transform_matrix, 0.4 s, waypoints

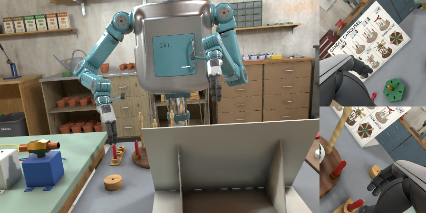R 433 -261 105, 0 1 -100, 96 30 0, 32, tips 15 23 125, 21 71 125, 4 70 126. L 374 143 243, 0 0 -100, -100 0 0, 96, tips 15 12 123, 21 -106 124, 4 -106 125. Base. Camera 1400 2 469, -97 -7 -25, -5 100 -8
right matrix: -0.295 0.955 -0.002 0.433 0.955 0.295 0.005 -0.261 0.005 0.000 -1.000 0.105; gripper: 0.032; thumb: 0.015 0.023 0.125; index: 0.021 0.071 0.125; middle: 0.004 0.070 0.126
left matrix: 0.000 -1.000 0.000 0.374 -1.000 0.000 0.000 0.143 0.000 0.000 -1.000 0.243; gripper: 0.096; thumb: 0.015 0.012 0.123; index: 0.021 -0.106 0.124; middle: 0.004 -0.106 0.125
base: 0.000 0.000 0.000

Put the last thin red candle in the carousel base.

right matrix: -0.295 0.955 0.001 0.433 0.955 0.295 0.004 -0.261 0.003 0.002 -1.000 0.097; gripper: 0.030; thumb: 0.015 0.026 0.125; index: 0.021 0.068 0.125; middle: 0.004 0.068 0.126
left matrix: 0.000 -1.000 0.000 0.374 -1.000 0.000 0.000 0.143 0.000 0.000 -1.000 0.242
